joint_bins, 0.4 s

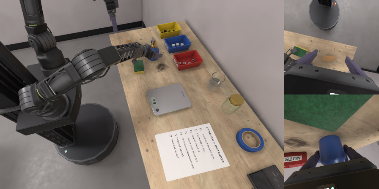R joints -3 55 24 91 -125 17 89, 705 110 939, 68 44 -59, -54 84 0, 93. L joints -39 10 -38 95 -14 78 4, 475 252 1102, 0 0 -100, 0 100 0, 110. Torso joints 562. Camera 412 -639 1656, 14 52 -84, 96 -28 -1

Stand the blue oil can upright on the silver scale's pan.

128 128 128 128 128 128 128 88 128 128 128 128 128 128 128 255 128
